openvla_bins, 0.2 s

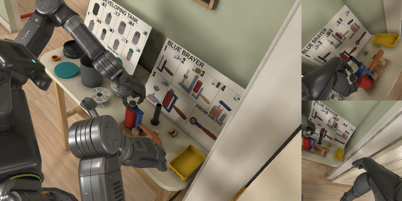R -39 161 645, -14 68 72, 89 -23 40, 96, tips 15 -12 123, 21 106 124, 4 106 125, -13 107 122, -28 104 102. L -68 9 1007, -15 68 71, -92 17 -36, 20, tips 15 -22 124, 15 -72 125, 7 -43 74, -10 -40 66, -21 -39 59. Base. Camera 887, 15 -68 -72

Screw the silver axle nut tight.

128 128 128 128 128 128 255 128 128 128 128 128 128 128 128 128 128 128 128 128 128 128 127 128 128 140 71 67 54 128 128 128 128 128 128 128 128 128 128 128 128 128 128 128 128 128 128
